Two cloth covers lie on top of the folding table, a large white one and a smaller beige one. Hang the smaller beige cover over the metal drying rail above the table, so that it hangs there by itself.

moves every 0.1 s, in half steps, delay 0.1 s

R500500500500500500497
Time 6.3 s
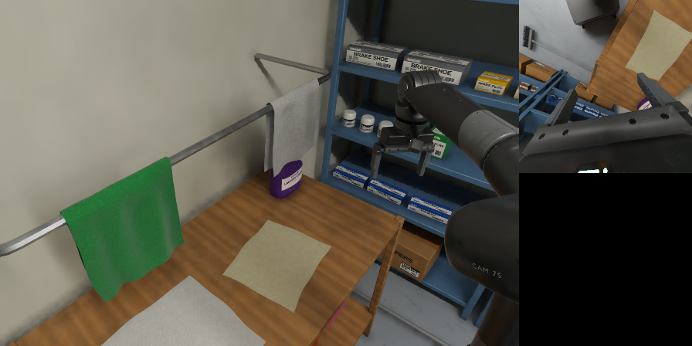C536 R586633429500600500400500493110e599584330

R489512495
R470530489500498500493
R450548484500496500500
R439562481500494500494
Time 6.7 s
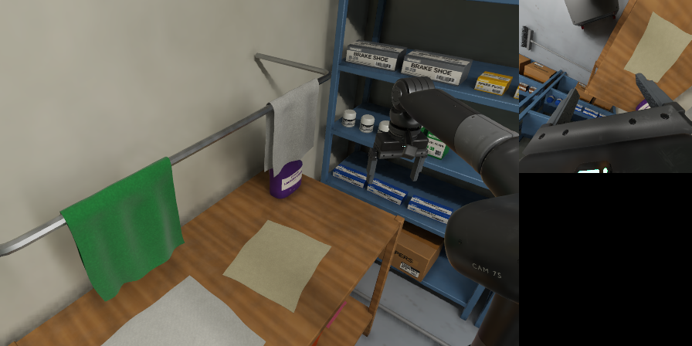C536 R581637427500600500400500492103e599584329

R429570477500494500500
R426574475500494500495
R426574475500494500500
R426574475500494500495
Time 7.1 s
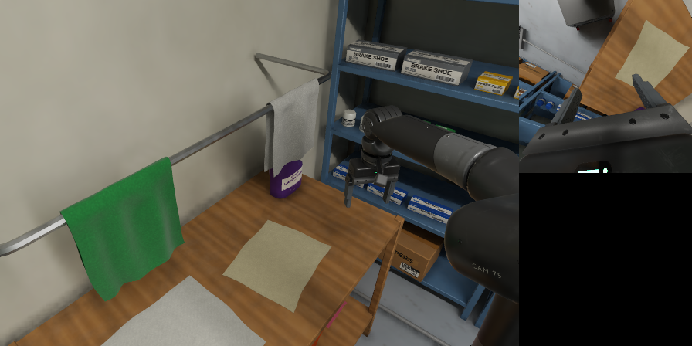C536 R566653422500600500401500488094e598584327

R426574475500494500500
R426574475499494502496
R426576475499494502500
R428574476502494501495
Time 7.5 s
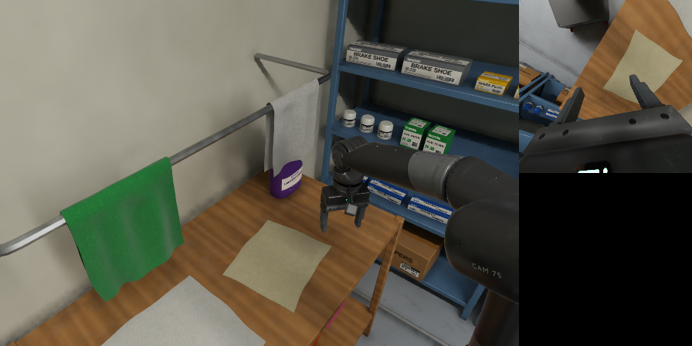C536 R550669417500600499401500484085e596585331

R426574475502494501500
R426574475500494500496
R428574476499494502500
R429572477499494502497
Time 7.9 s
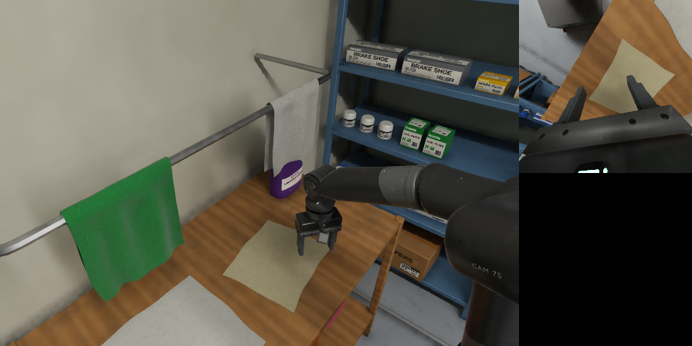C536 R533686412501600500402501479076e591586339

R437564480
R447552482502496501500
R466534488
R485514494
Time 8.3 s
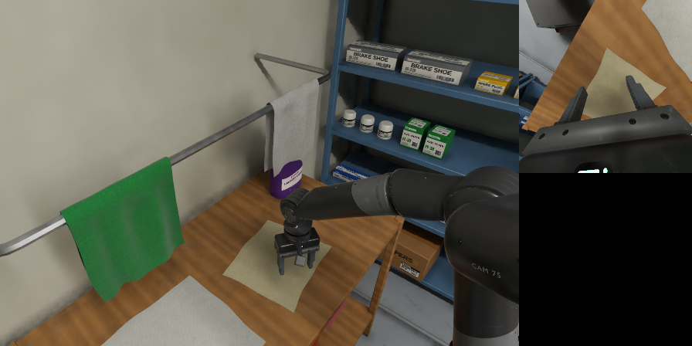C536 R521699408500600500403500476073e585589349

hold
hold
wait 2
R497518507
R494540515500498500500
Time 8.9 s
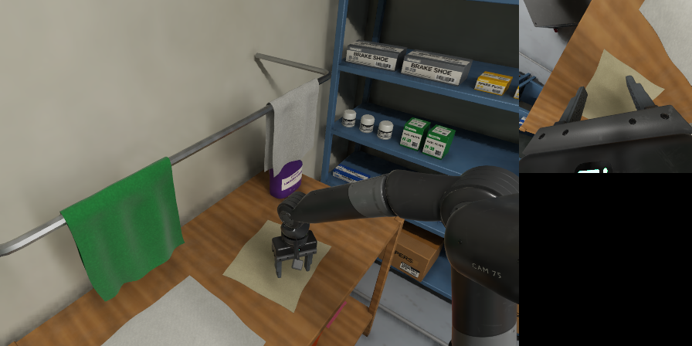C536 R520700407500600500403500476073e584589350

R491562522
R489574526500496500500
R488580528
R489578526500496500500
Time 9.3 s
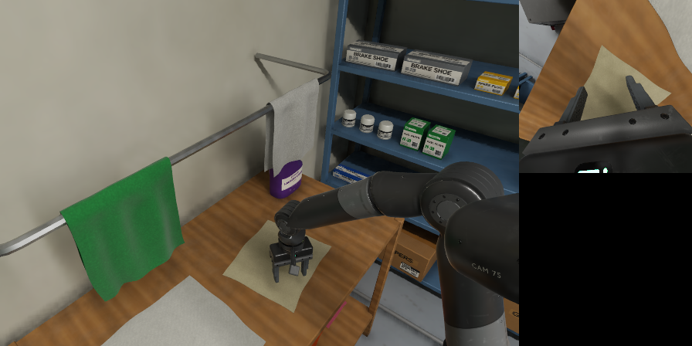C536 R518712412500600500403500474073e579593360

R491566520
R495552513
R498544506
R499542502
